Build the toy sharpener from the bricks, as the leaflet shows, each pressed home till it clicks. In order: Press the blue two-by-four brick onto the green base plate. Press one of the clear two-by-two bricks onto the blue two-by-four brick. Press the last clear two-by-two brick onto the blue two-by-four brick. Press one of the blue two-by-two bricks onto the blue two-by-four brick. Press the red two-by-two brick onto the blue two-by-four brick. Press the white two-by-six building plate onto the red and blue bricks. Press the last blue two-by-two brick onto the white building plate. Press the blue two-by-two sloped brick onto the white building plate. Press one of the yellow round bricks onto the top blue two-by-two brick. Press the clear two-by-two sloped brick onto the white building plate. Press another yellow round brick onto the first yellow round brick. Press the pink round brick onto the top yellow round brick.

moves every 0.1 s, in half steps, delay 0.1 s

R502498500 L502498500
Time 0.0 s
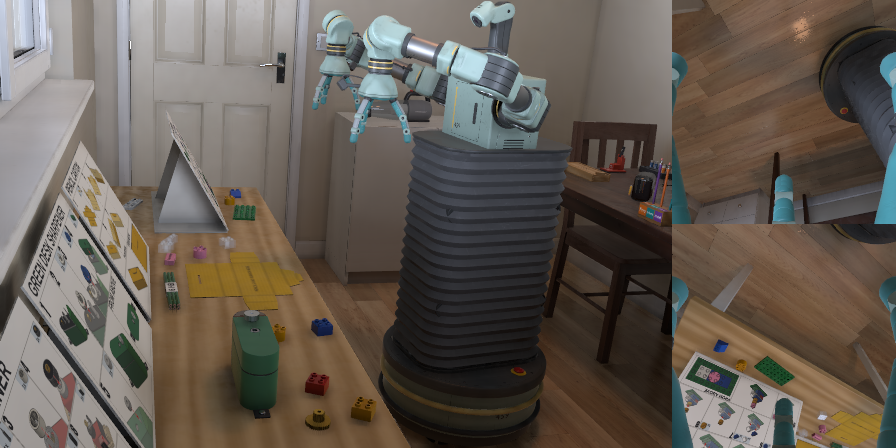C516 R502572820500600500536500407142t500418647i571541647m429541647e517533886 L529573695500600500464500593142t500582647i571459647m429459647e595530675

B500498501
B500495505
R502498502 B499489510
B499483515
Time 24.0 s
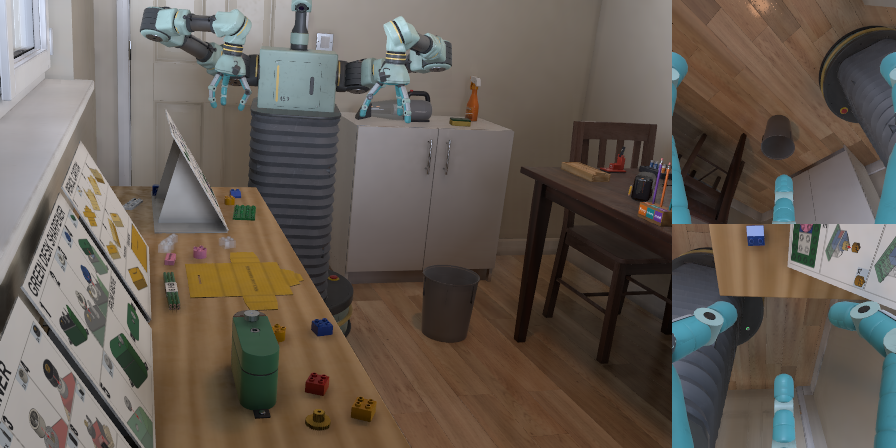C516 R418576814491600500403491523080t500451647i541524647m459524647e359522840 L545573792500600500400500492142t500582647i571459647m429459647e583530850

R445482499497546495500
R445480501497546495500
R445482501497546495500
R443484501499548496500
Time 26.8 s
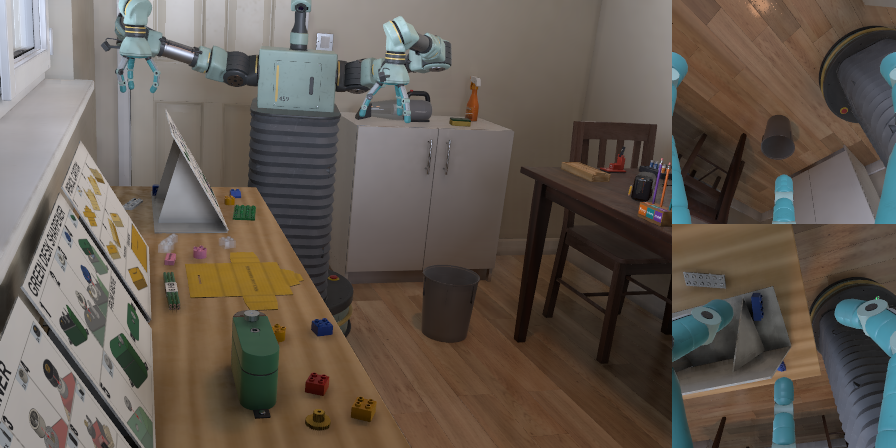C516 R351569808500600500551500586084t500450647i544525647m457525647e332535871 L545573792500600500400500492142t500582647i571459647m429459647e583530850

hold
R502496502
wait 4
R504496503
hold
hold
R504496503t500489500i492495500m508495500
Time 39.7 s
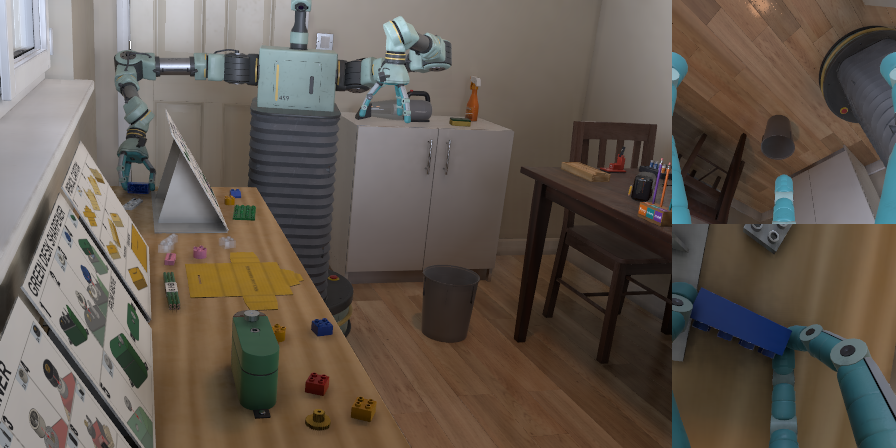C516 R349642791500581441400500499045t500425646i507504647m492504647e325561883 L545573792500600500400500492142t500582647i571459647m429459647e583530849

R502492502499510494500
R502490502500516488500
R501488504501522484500
R501484504500528480500
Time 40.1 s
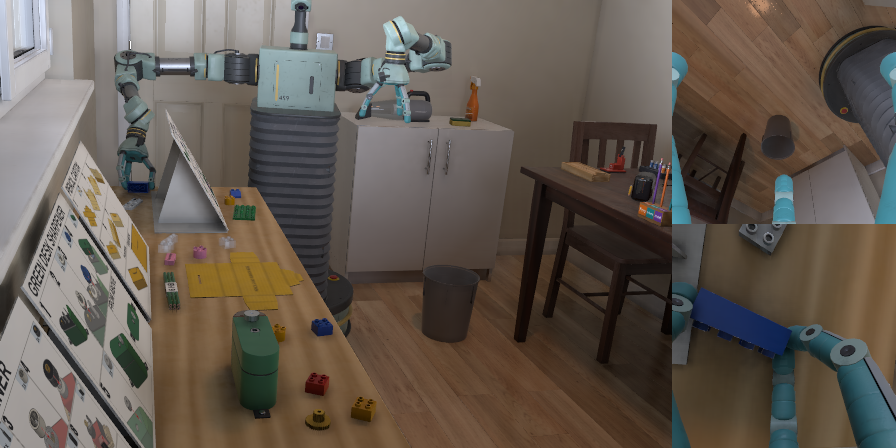C516 R349641791500581441400504505045t500425646i507504647m492504647e325561883 L545573792500600500400500492142t500582647i571459647m429459647e583530849

R501482504499534475500
R501480504499538473500
R501482504499538471500
R503486505499538471500
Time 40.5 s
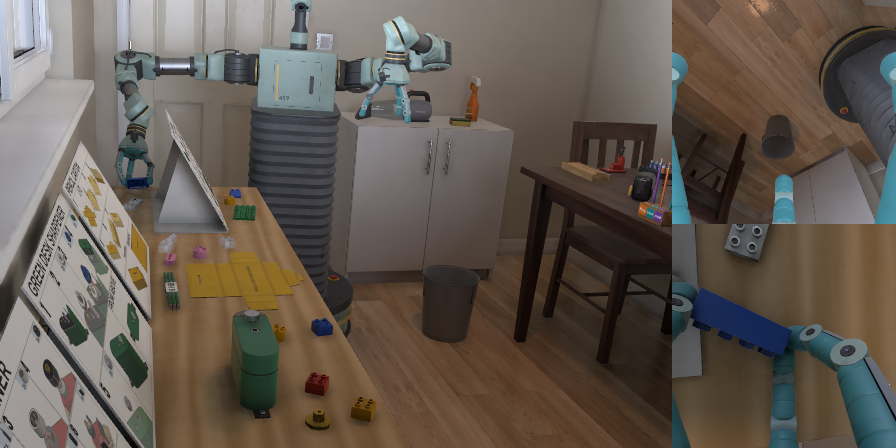C516 R349639791500581441405518524045t500425646i507504647m492504647e325561885 L545573792500600500400500492142t500582647i571459647m429459647e583530849

R503490505499538471500
R505492505499538471500
R505494505499538471500
R505496505499538473500
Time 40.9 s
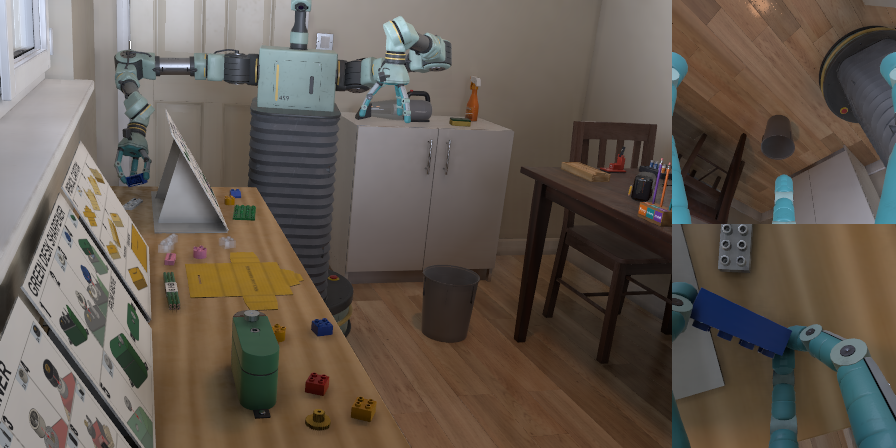C516 R350638792501581441417533544045t500425646i507504647m492504647e325561886 L545573792500600500400500492142t500582647i571459647m429459647e583530849

R505496505499538473500
R505496505499538473500
R507496505499538471500
R507494505499538471500
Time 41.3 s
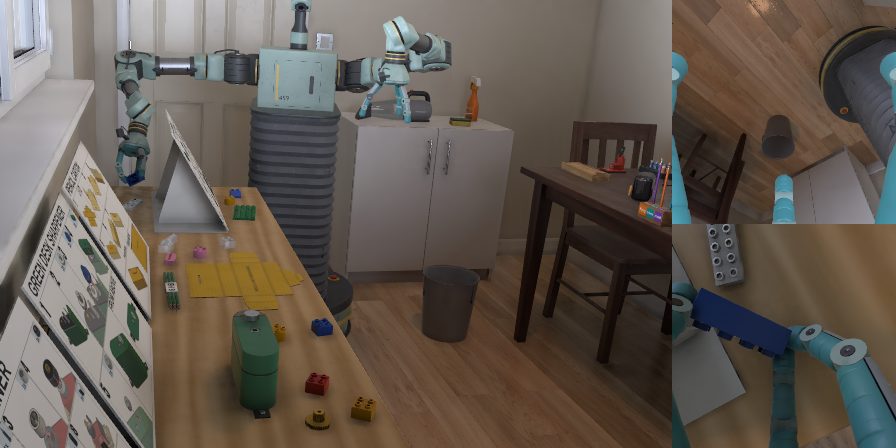C516 R350637792500580441435545561045t500425646i507504647m492504647e325561886 L545573792500600500400500492142t500582647i571459647m429459647e583530849

R507494503499538471500
R505494505501538472500
R505494505501538472500
R505494505499538471500
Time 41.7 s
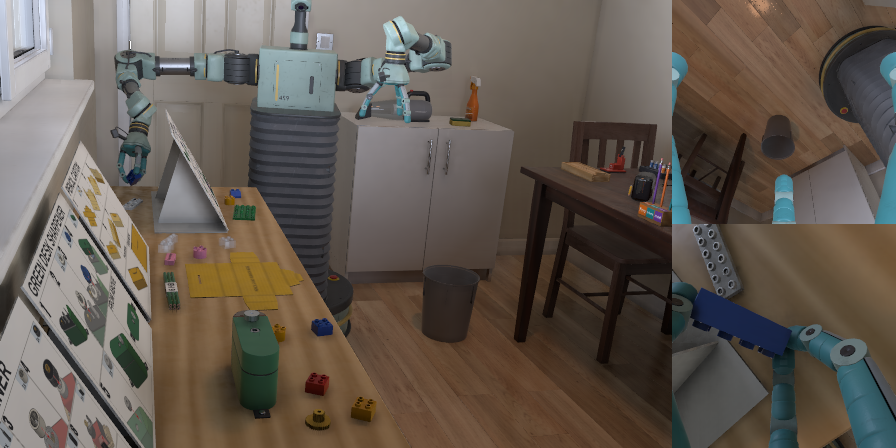C516 R351637793500581441458554573045t500425646i507504647m492504647e325561887 L545573792500600500400500492142t500582647i571459647m429459647e583530849

R505496505499540471500
R505496505499538471500
R505496505499538471500
R507496505499536471500
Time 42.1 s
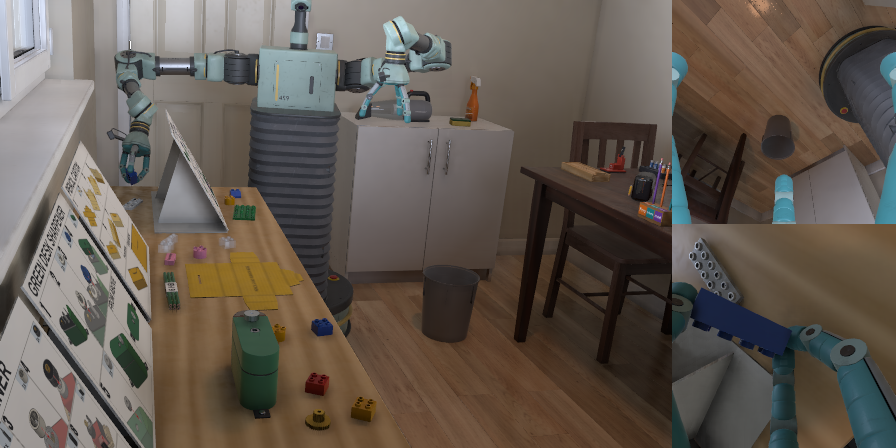C516 R352637793501581441485559580045t500425646i507504647m492504647e324561887 L545573792500600500400500492142t500582647i571459647m429459647e583530849

R509498506502536470500
R509498504502534468500
R508500502503534466500
R508500502501532465500
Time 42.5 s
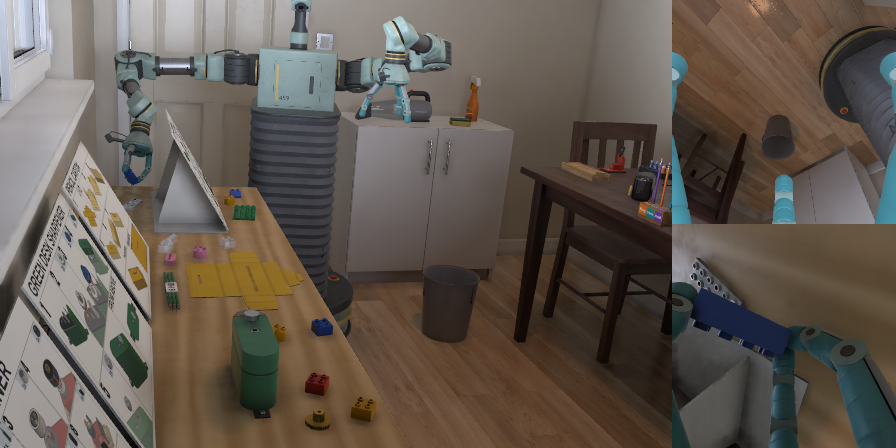C516 R353637794503581441513558581045t500425646i507504647m492504647e324561887 L545573792500600500400500492142t500582647i571459647m429459647e583530849

R509502504501532465500
R509500506501532465500
R509500506503532466500
R507500503503534466500
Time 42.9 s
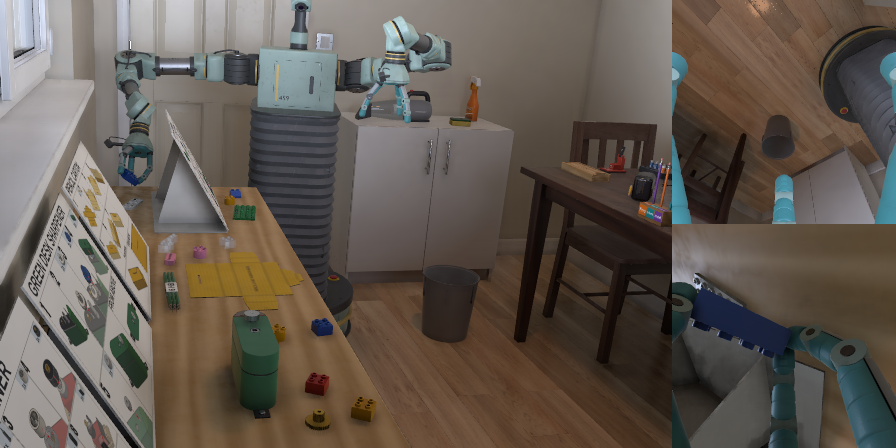C516 R354638794508580441539552576045t500425646i507504647m492504647e324561888 L545573792500600500400500492142t500582647i571459647m429459647e583530849

R507500503503534466500
R509500504501532465500
R507502503501532465500
R507502503501532465500
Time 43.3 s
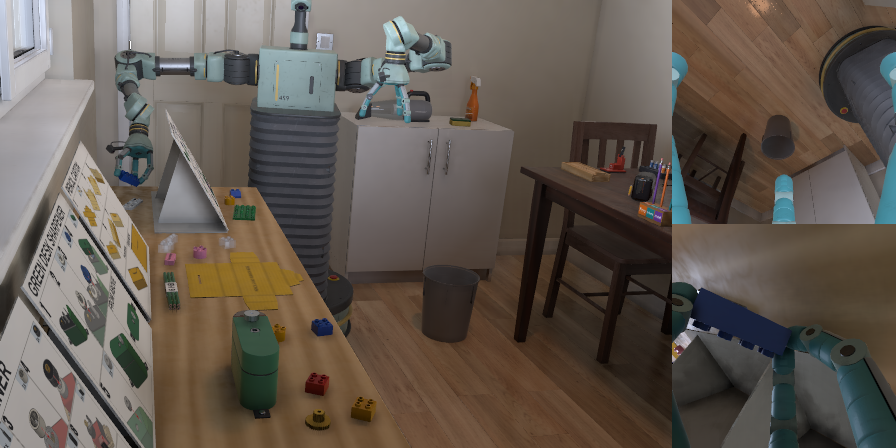C516 R356638794513579440562541567045t500425646i507504647m492504647e324561889 L545573792500600500400500492142t500582647i571459647m429459647e583530849

R507502503503532466500
R509502504502534468500
R511504504504534468500
R513508505504534468500
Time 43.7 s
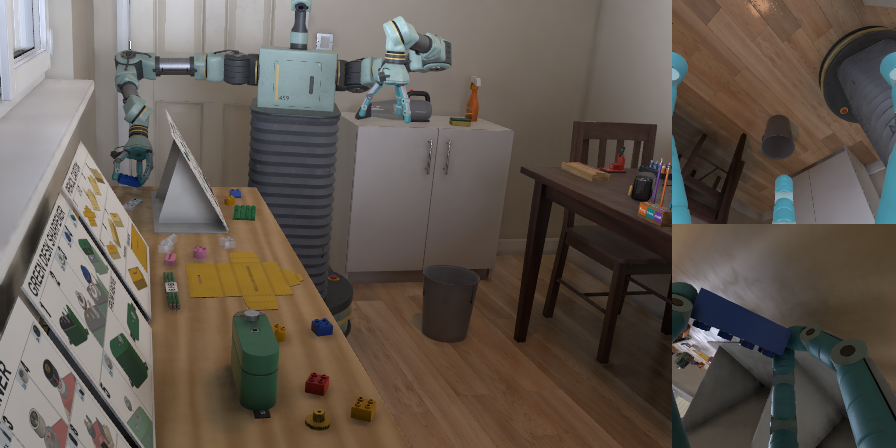C516 R357639795516577438581526553045t500425646i507504647m492504647e324561889 L545573792500600500400500492142t500582647i571459647m429459647e583530849

R513512507506534469500
R513514507505532473500
R509514506507530477500
R507510505505524483500
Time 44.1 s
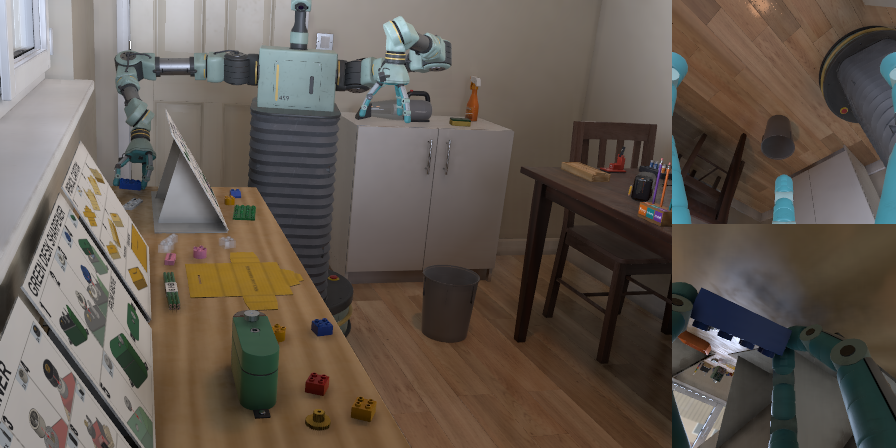C516 R359642795518576438592509537045t500425646i507504647m492504647e324562889 L545573792500600500400500492142t500582647i571459647m429459647e583530849

R505506505505516487500
R504502503502510492500
hold
hold
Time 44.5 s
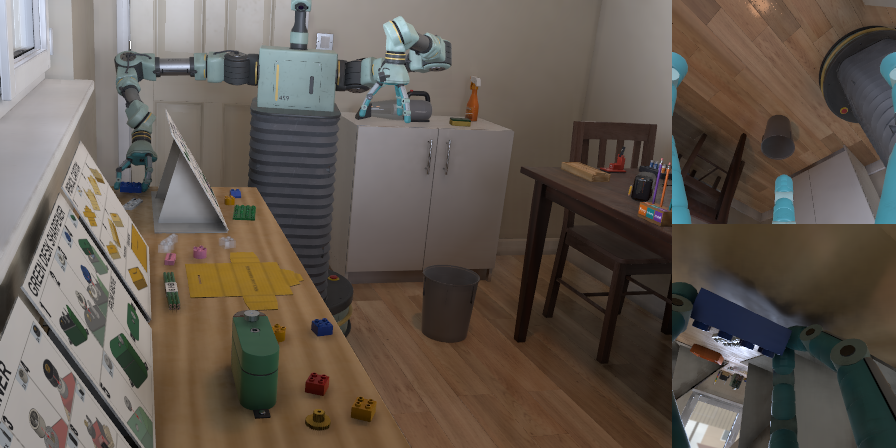C516 R359643796517576438596501528045t500425646i507504647m492504647e324562888 L545573792500600500400500492142t500582647i571459647m429459647e583530849

hold
hold
Rt500502502i501500500m502500500
Rt500505503i501499499m503499500
Rt500507504m504498500
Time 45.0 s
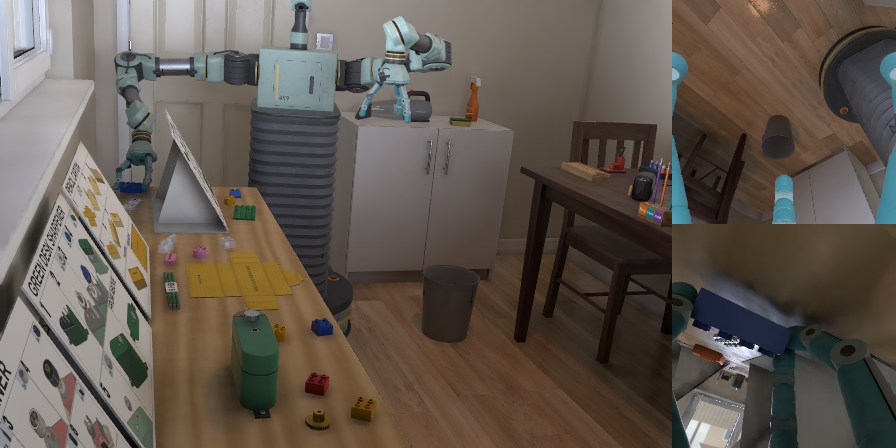C516 R359643795517576438596501528046t500425646i507505647m492505647e324562888 L545573792500600500400500492142t500582647i571459647m429459647e583530849

Ri500497498m504496499
Rt500504502i498495497m503494497
Rt500500501i496492497m501493497
Rt500496499i495492497m497492498
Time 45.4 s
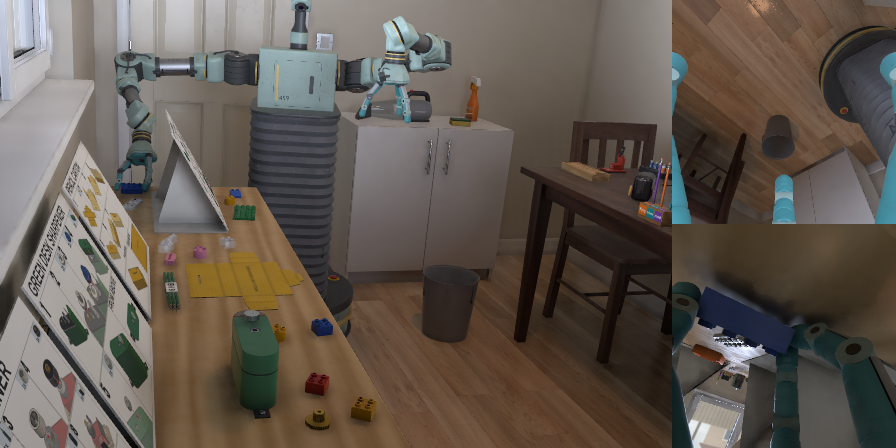C516 R359643796517576438596501528046t500426649i509506647m494506648e324562888 L545573792500600500400500492142t500582647i571459647m429459647e583530849

hold
hold
Rt500494498i504503500m497505500
Rt500489495i504504500m499508500
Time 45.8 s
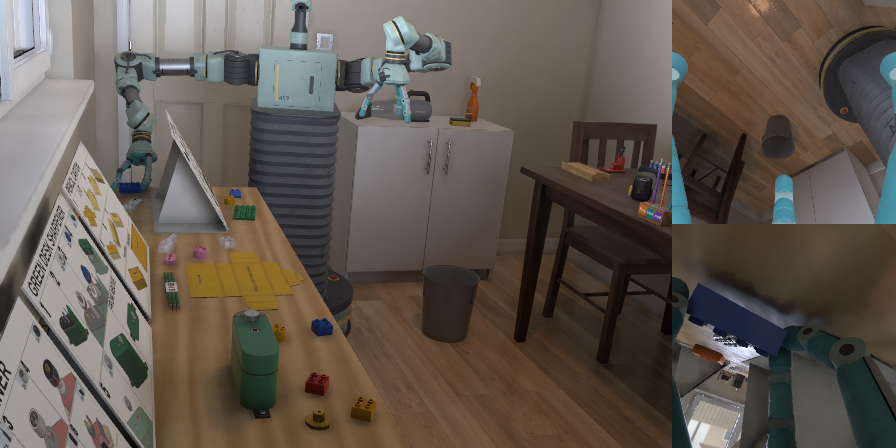C516 R359643795517576438596501528048t500418646i506501645m491501647e324562888 L545573792500600500400500492142t500582647i571459647m429459647e583530849

Rt500486493i503505500m500510500
Rt500489494i505504500m497504500
Ri505503501m496500500
Rt500496498m497498500
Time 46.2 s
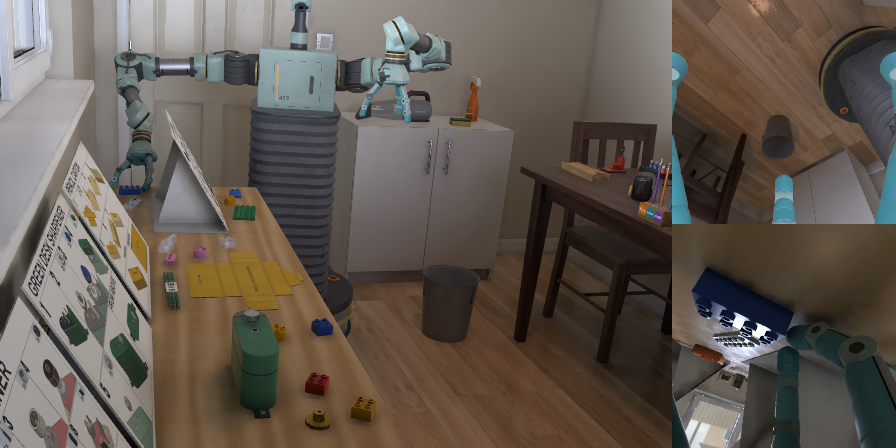C516 R359643795517576438596501528065t500404640i510506645m490510647e324562888 L545573792500600500400500492142t500582647i571459647m429459647e583530849

Rt500497498
Rt500496498
Rt500496498
Rt500498499
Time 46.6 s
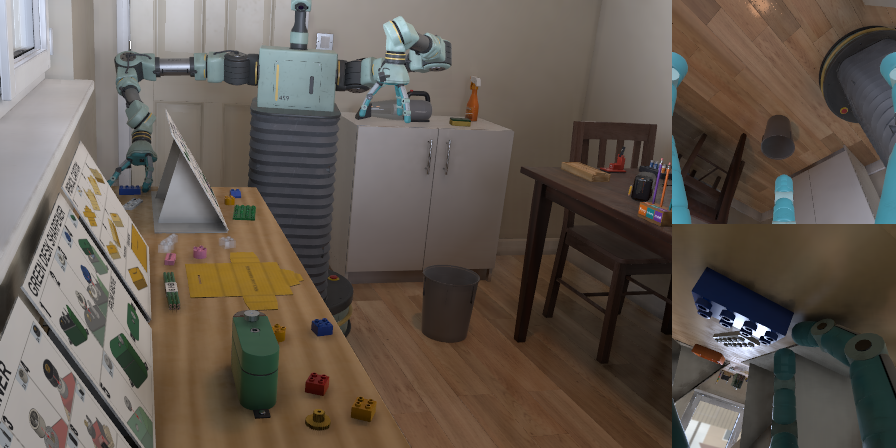C516 R359643795517576438596501528071t500399637i513508646m487508647e324562888 L545573792500600500400500492142t500582647i571459647m429459647e583530849

Rt500501500
hold
hold
R503484507t500498499
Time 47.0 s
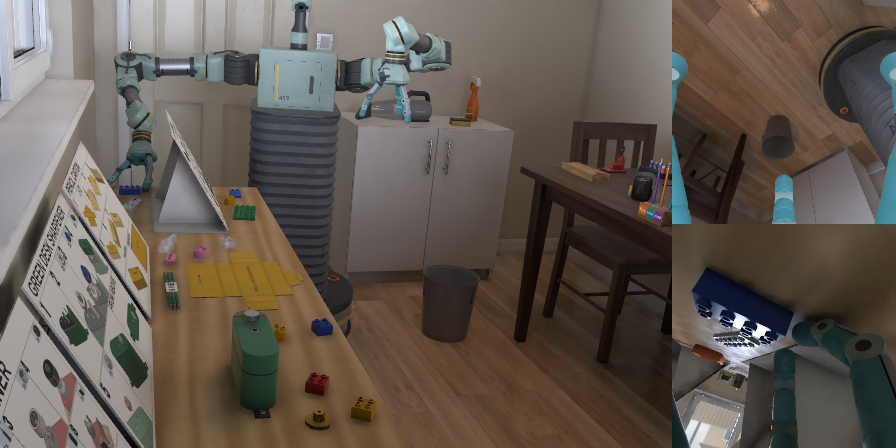C516 R359643796517576438596501528072t500399637i513508646m487508647e324562888 L545573792500600500400500492142t500582647i571459647m429459647e583530849

R502472509
R500456510500498502500t500499500
R496452509501494504500t500502501
R497458507505484507500
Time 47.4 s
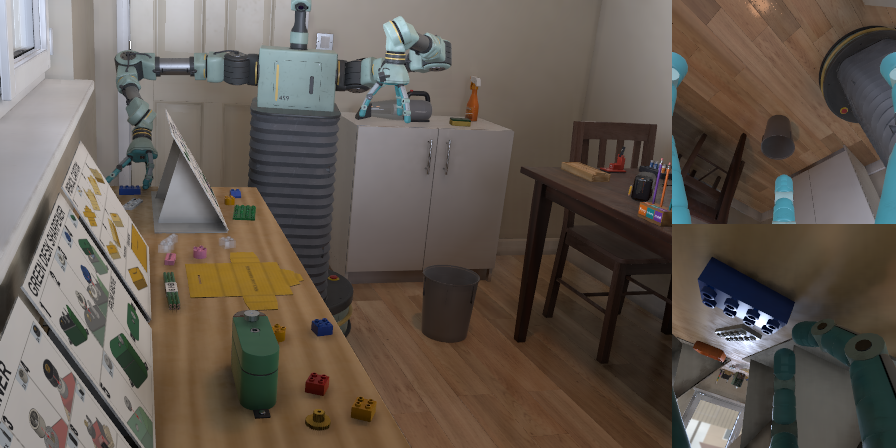C516 R359640796517576438596501528073t500397635i514508646m487508647e324561890 L545573792500600500400500492142t500582647i571459647m429459647e583530849

R495470503508474512500
R494482499509466514500t500499499
R496490499509462516500t500498499
R494492499509460518500
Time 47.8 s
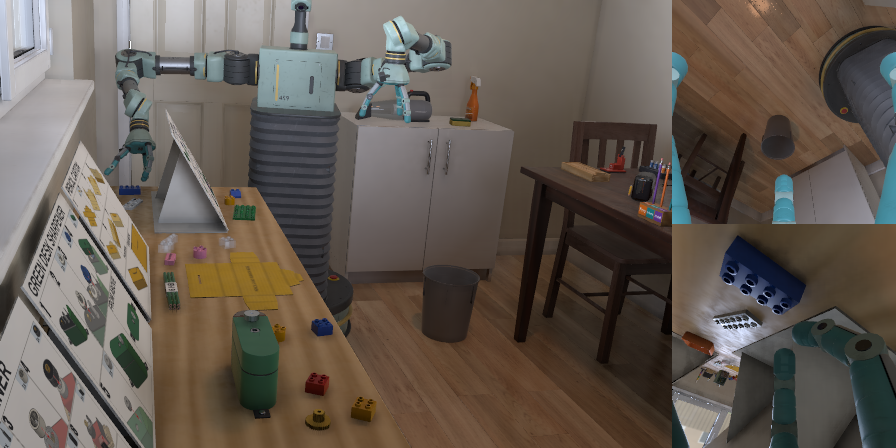C516 R358635797520580443592505539072t500399636i514508646m487508647e324560892 L545573792500600500400500492142t500582647i571459647m429459647e583530849

R494492499511460518500
R494490497511460518500t500501501
R494490497511460518500
R494492497509460518500
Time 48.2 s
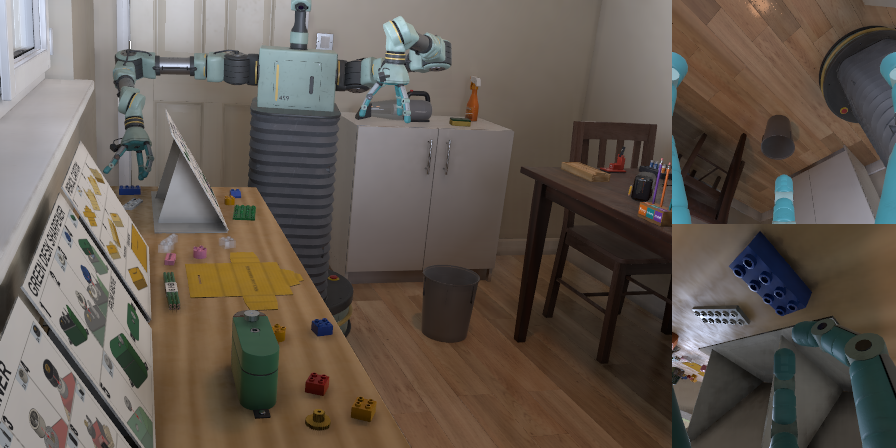C516 R357634797524585453580511559073t500397636i514508646m487508647e324560889 L545573792500600500400500492142t500582647i571459647m429459647e583530849

R493492497509460518500t500501501
R493494497511460518500
R493494497511462518500
R494494497511462518500
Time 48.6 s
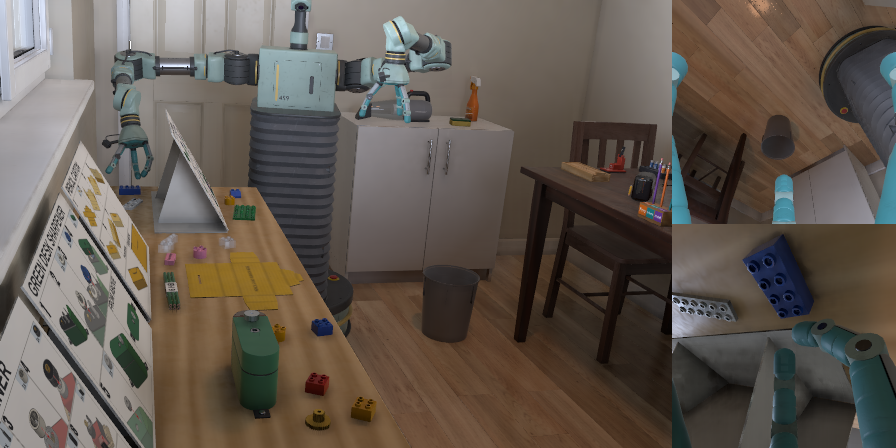C516 R356634796524590463562515577072t500398637i514508646m487508647e325560884 L545573792500600500400500492142t500582647i571459647m429459647e583530849

R494492497509462518500
R494492497509460518500
R496492497511460518500
R496492497511460518500
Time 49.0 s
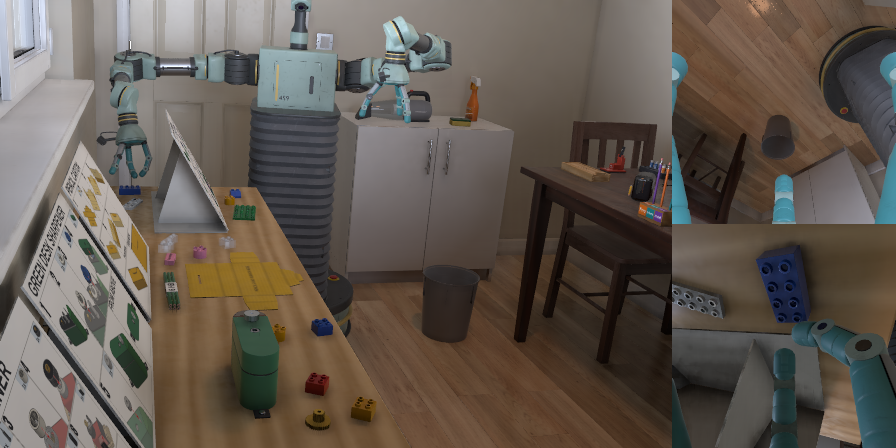C516 R354633796522594473542516589072t500399637i514508646m487508647e326560879 L545573792500600500400500492142t500582647i571459647m429459647e583530850

R494494497511462518500t500499499
R494494499511462518500
R494494497511462518500e514488458
R496494497511462518500t500499499
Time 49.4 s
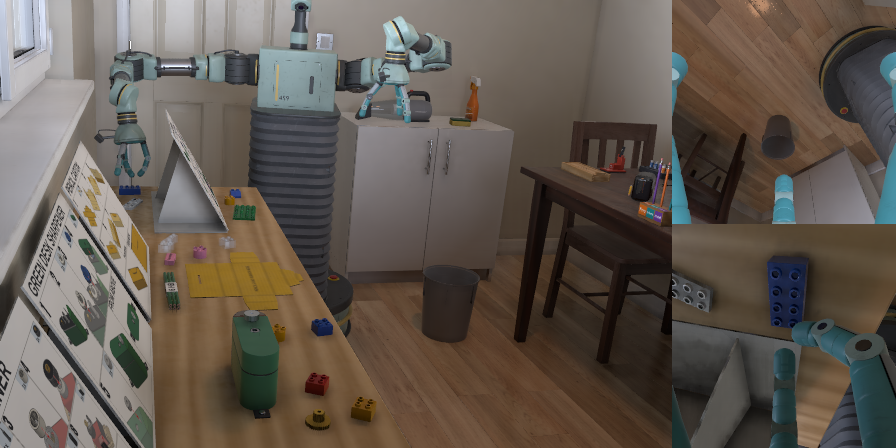C516 R353633795517597484519513597072t500398636i514508646m487508647e328560873 L545573792500600500400500492142t500582647i571459647m429459647e583530850

R494494497509462518500
R496496499509462518500
R494494499509462518500
R496494499509464516500
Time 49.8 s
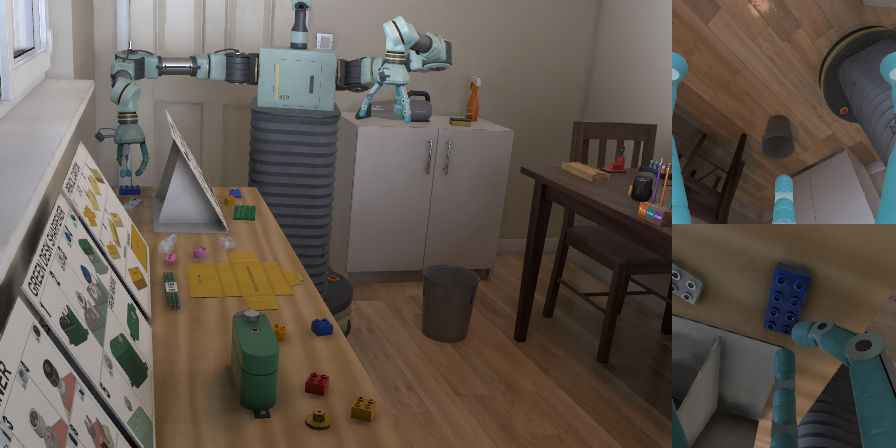C516 R352632795509599492496508600073t500397635i514508646m487508647e331558867 L545573792500600500400500492142t500582647i571459647m429459647e583530849

R496494499509470514500
R498496500508476512500
R498496500504482509500
hold
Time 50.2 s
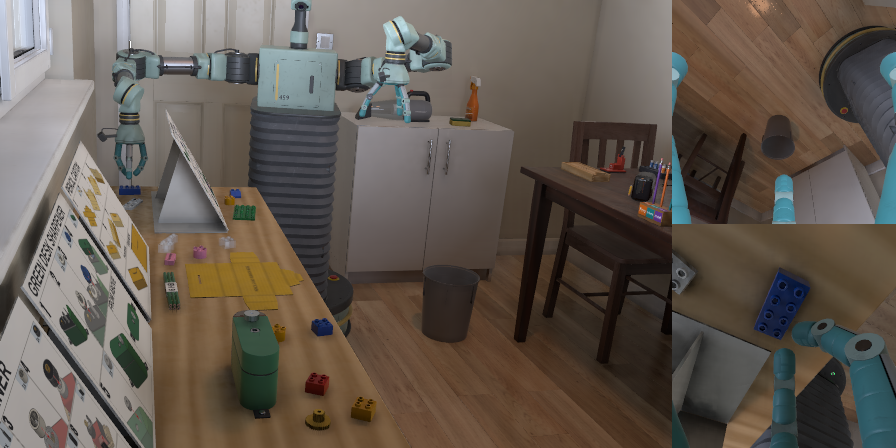C516 R351632794502600498477502597073t500397635i514508646m487508647e333557863 L545573792500600500400500492142t500582647i571459647m429459647e583530850

R502496502
hold
hold
hold
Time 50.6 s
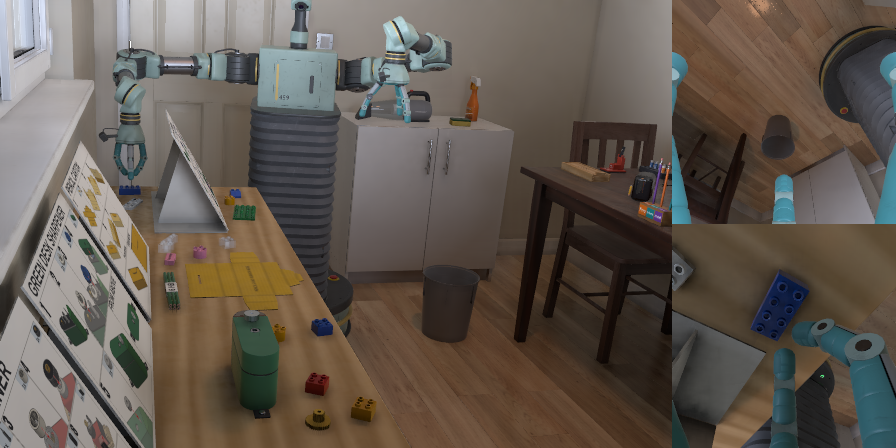C516 R350632794500600499472501596073t500397635i514508646m487508647e333557862 L545573792500600500400500492142t500582647i571459647m429459647e583530850

R502500502t500529511i521512500m478512500
R500504502t500533511
R500510502500498500500t500528507
R500514502t500519501
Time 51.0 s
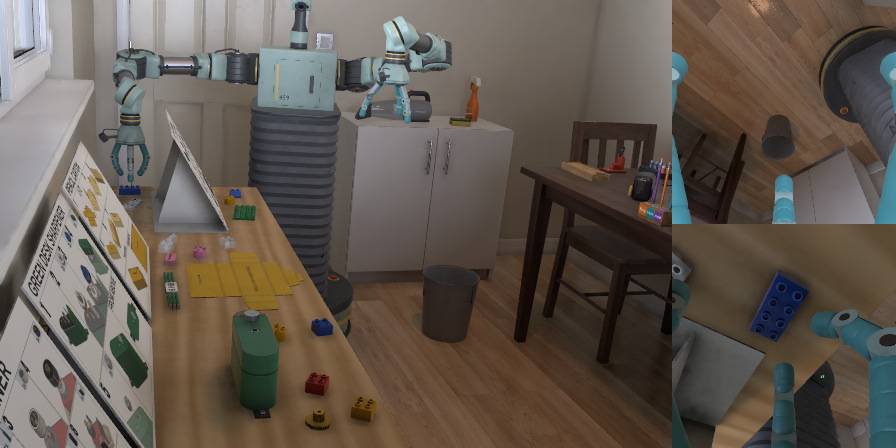C516 R350633795500600499472501596080t500425646i530517646m470518647e333557862 L545573792500600500400500492142t500582647i571459647m429459647e583530850

R500518502t500520500
R499522504t500519500
R499526504502500500500t500515500
R500526502t500512500
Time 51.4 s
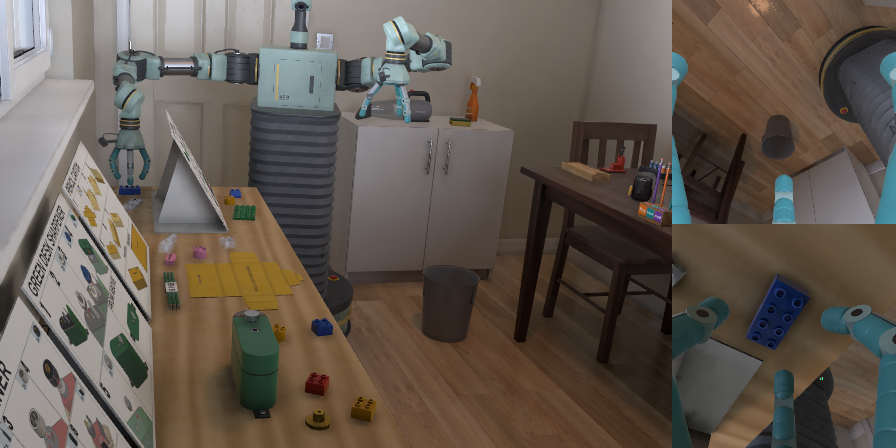C516 R350637795500600499471500596071t500449647i534520646m465520647e333558861 L545573792500600500400500492142t500582647i571459647m429459647e583530850

R500526502502498500500t500501500i497498500m504498499
R500526502t500505499i490494498m510494497
R500524502t500502500i499499500m501499500
R499520504t500510499i494496499m506497499
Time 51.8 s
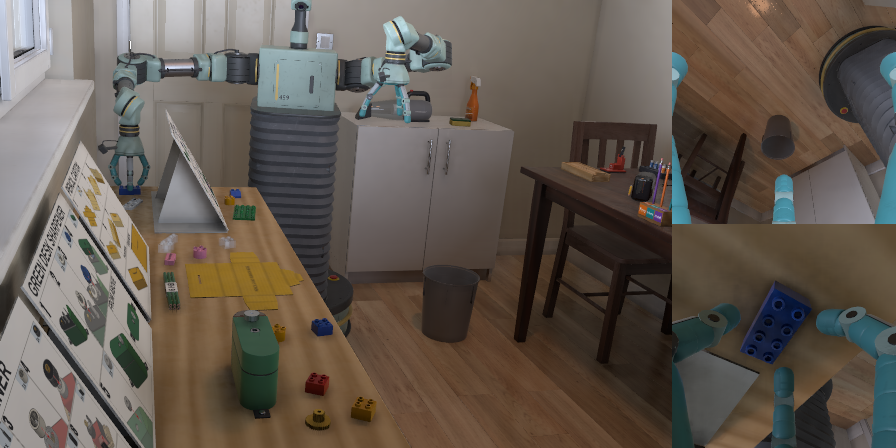C516 R350642795500600501471499596057t500457646i529517645m471517645e334560860 L545573792500600500400500492142t500582647i571459647m429459647e583530850

R500514502t500502500i506503501m494503501
R501510504i505503501m495503501
R502506502t500498501
hold
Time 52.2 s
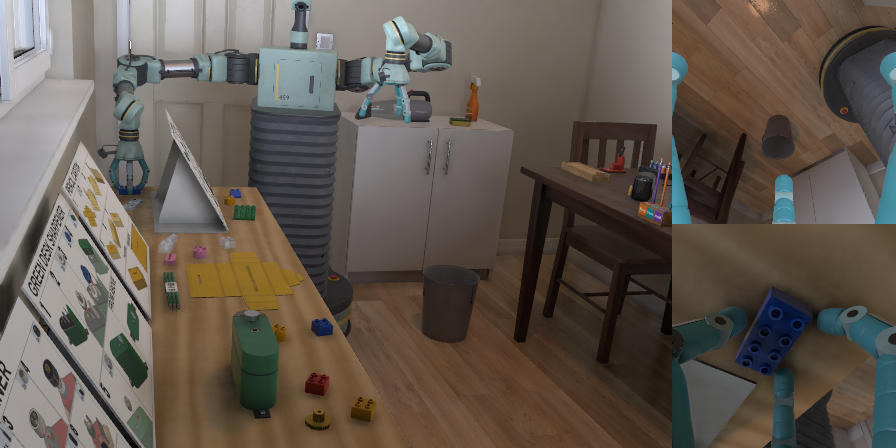C516 R349645795500600501471499596061t500460646i533519646m467519646e334562860 L545573792500600500400500492142t500582647i571459647m429459647e583530850

hold
hold
R502494502
R502492502
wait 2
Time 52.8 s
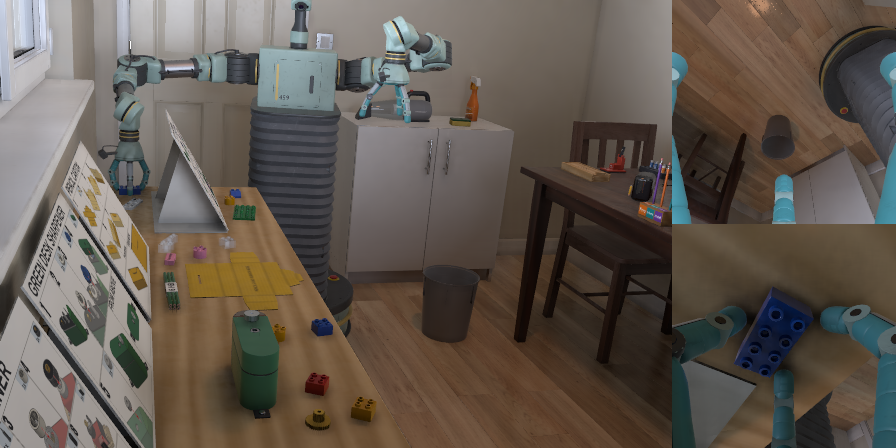C516 R350645795500600501470499596063t500460647i534520647m466520647e334562860 L545573792500600500400500492142t500582647i571459647m429459647e583530850

hold
hold
Rt500510500i494497501m506497501
hold
Rt500509500i494496500m506496500
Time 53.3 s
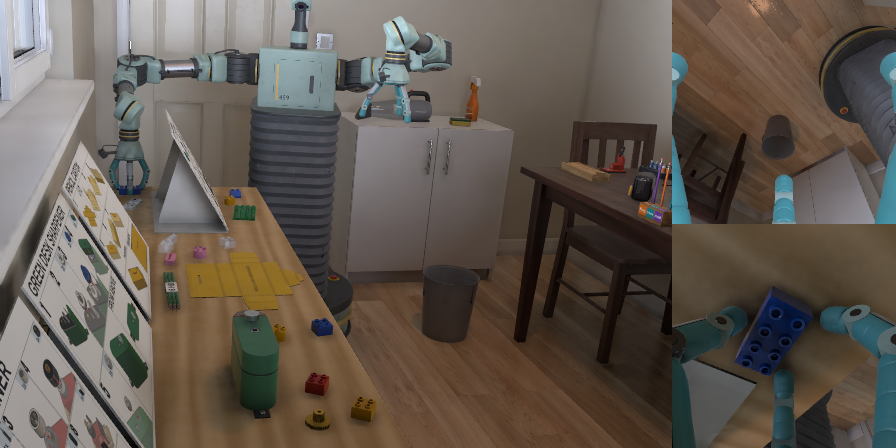C516 R350644795500600500470499596060t500462647i533519647m467519647e334562860 L545573792500600500400500492142t500582647i571459647m429459647e583530850

Ri493496499m507496499
Rm506496499
Rt500503499i493496499m507496499
Rt500504498i493495499m507496499
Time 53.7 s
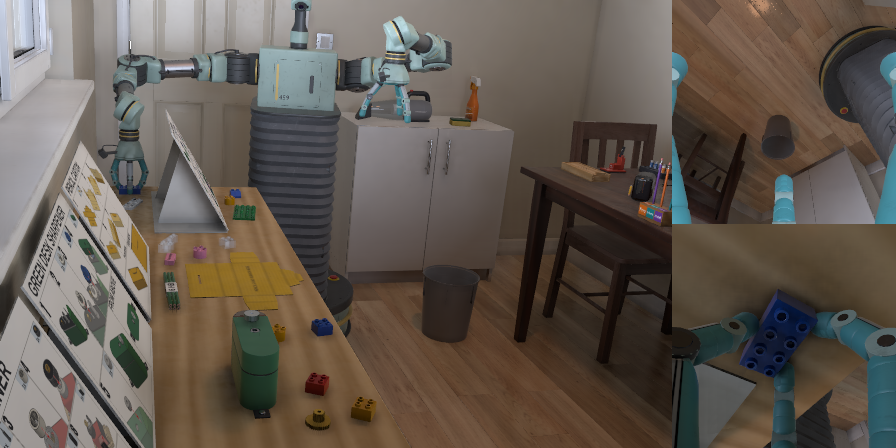C516 R349644795500600500470499596044t500470647i526515647m474515647e334562860 L545573792500600500400500492142t500582647i571459647m429459647e583530850

Rt500506498i494495499m506495499
Rt500507498i495495499
Rt500508498i498496499m502495499
Ri501496499m499496499
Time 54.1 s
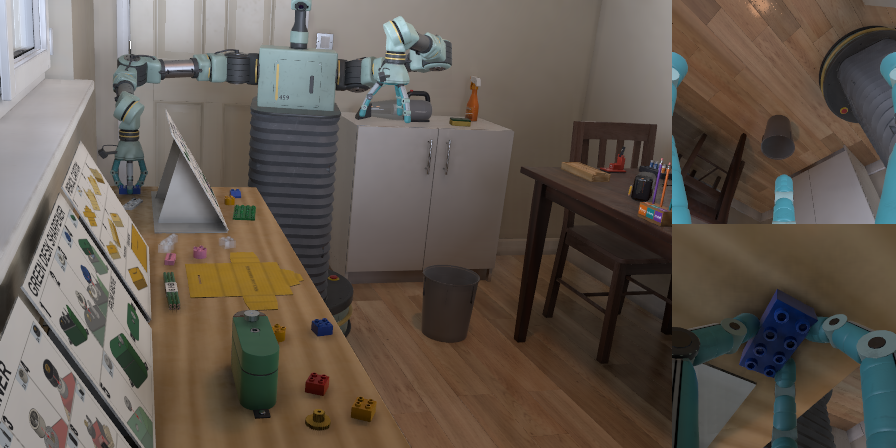C516 R349644795500600500470499596035t500471647i520513647m480513647e334562860 L545573792500600500400500492142t500582647i571459647m429459647e583530850

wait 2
R502494502
R502490502
R500488500
R500486500
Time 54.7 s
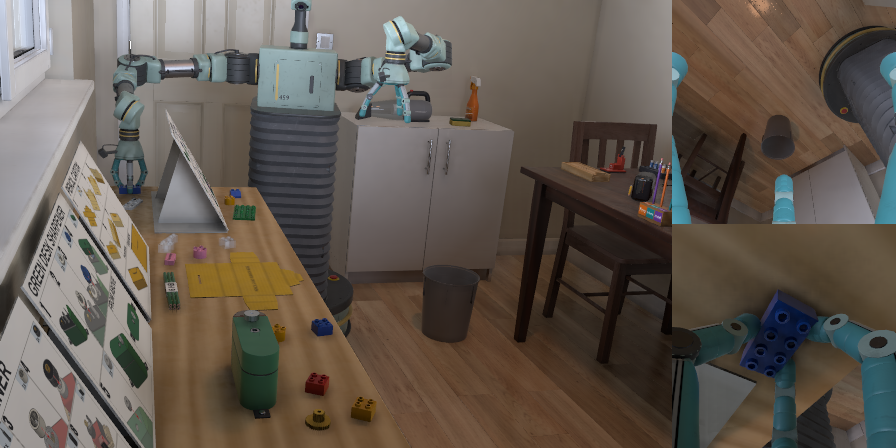C516 R350644795500600500470499596036t500472647i521513646m479513646e334561860 L545573792500600500400500492142t500582647i571459647m429459647e583530850

hold
R504490503
hold
hold
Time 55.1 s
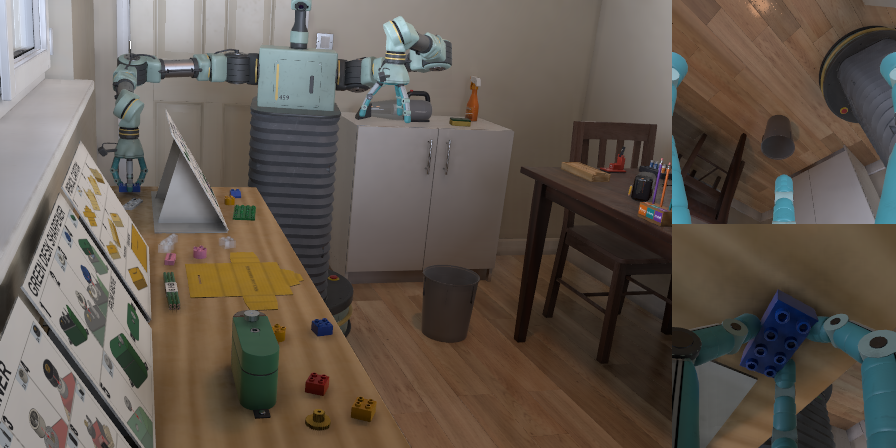C516 R350643795500600500470499596036t500472647i521513646m479513646e334561860 L545573792500600500400500492142t500582647i571459647m429459647e583530850

hold
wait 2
Rt500507501i504500501m496500501
Ri505500501m494500501
Ri507500500m492500501
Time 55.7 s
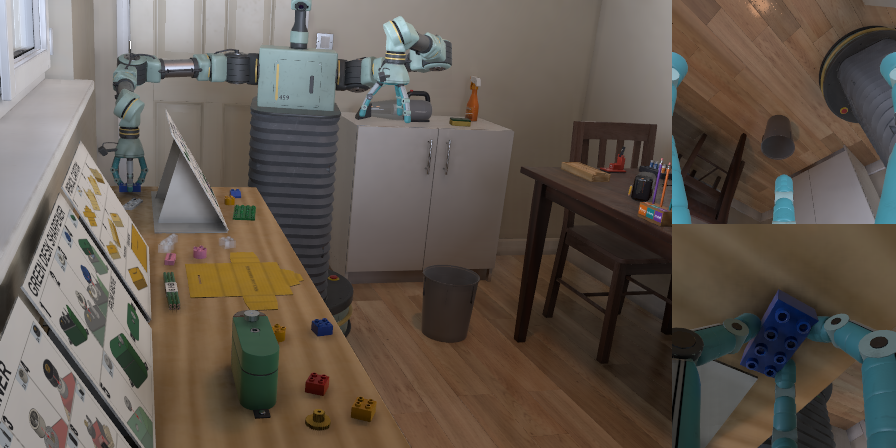C516 R350643795500600500470499596037t500472648i522514647m478514647e334561860 L545573792500600500400500492142t500582647i571459647m429459647e583530850

Ri506498499m493497500
Rt500506499i502495498m497495499
Rt500506500i498493499m503492498
hold
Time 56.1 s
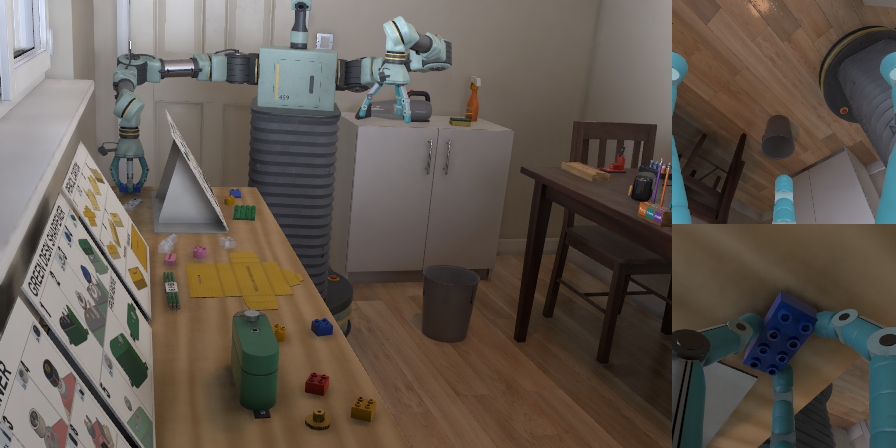C516 R350643795500600500470499596044t500473649i527515646m472515647e334561860 L545573792500600500400500492142t500582647i571459647m429459647e583530850

hold
hold
hold
R502494502
R500492502
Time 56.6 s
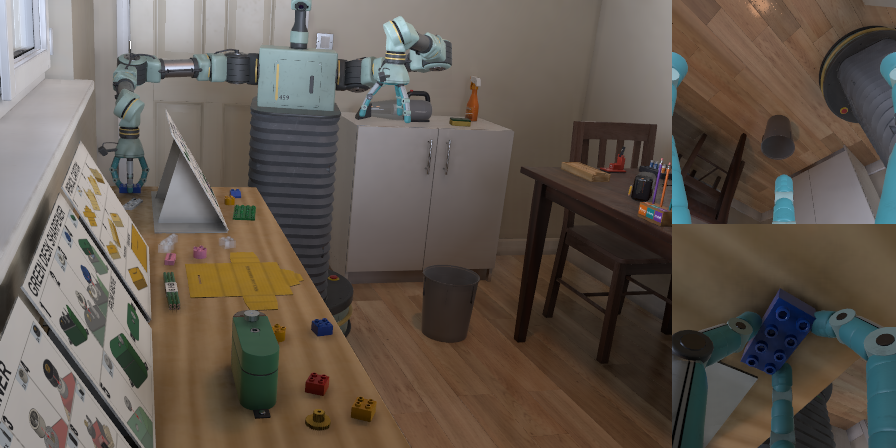C516 R350643795500600500470499596043t500472651i527514647m472514647e334561860 L545573792500600500400500492142t500582647i571459647m429459647e583530850

R500490502
R500490502
R502490502
R502490502
